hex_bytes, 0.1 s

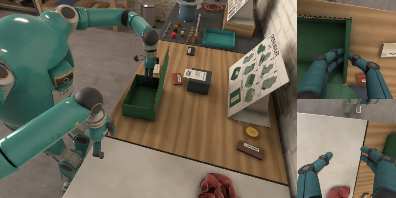R -139 599 402, 2 99 14, 17 -14 97, 69, tips 0 -44 146, 12 42 147, -12 42 147. L 17 680 856, 0 100 0, 22 0 97, 3, tips 0 10 145, 12 -10 146, -12 -11 146. Base. Camera 742, 1 70 72, 100 -1 0

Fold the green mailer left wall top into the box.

800800800800800800721800800800800800800800800800800800800800800800FFF80089F872800782844800781850800800800
